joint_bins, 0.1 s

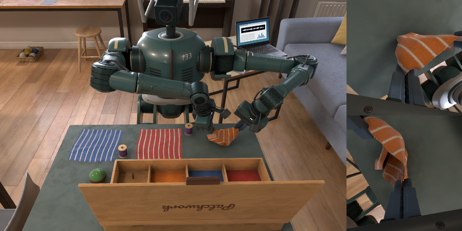R joints 108 0 -101 96 -60 60 -162, 309 148 85, -21 29 -93, 90 -31 -30, 2. L joints 96 76 -94 122 -60 89 -166, 302 253 80, -30 -35 -89, -46 -77 45, 2. Torso joints 255. Base. Camera 1060 -9 746, -79 1 -62, 2 100 0

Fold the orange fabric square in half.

127 128 126 125 126 127 125 0 127 126 128 125 126 126 127 0 128 128 128 128
